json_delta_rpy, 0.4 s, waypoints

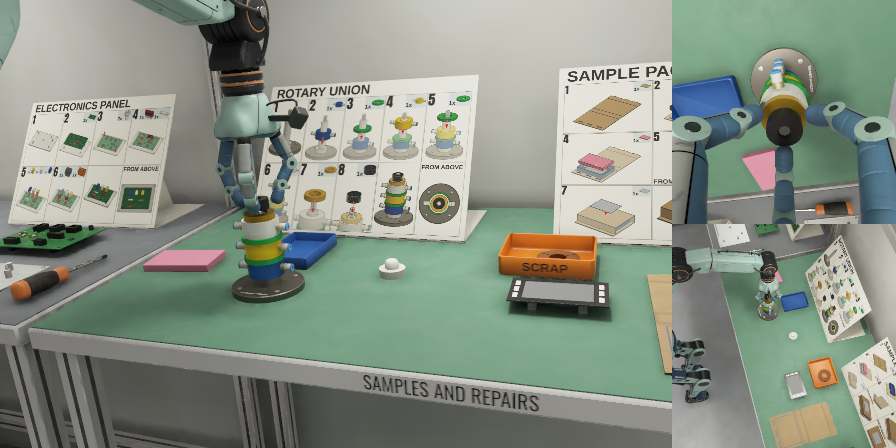R 537 -26 140, 0 0 -100, -77 64 0, 43, tips 0 -29 147, 25 15 146, -25 15 146. Camera -226 -483 352, 88 39 -28, 38 -92 -9

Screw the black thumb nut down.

{"arm": {"position": {"x": 0.1, "y": 0.7, "z": -0.5}, "rotation": {"roll": 0.0, "pitch": 0.0, "yaw": 22.0}, "thumb": {"thumb_x": 0.0, "thumb_y": 0.2, "thumb_z": -0.9}, "index": {"index_x": 0.5, "index_y": 0.9, "index_z": 0.0}, "middle": {"middle_x": 0.1, "middle_y": -0.1, "middle_z": 0.0}}}
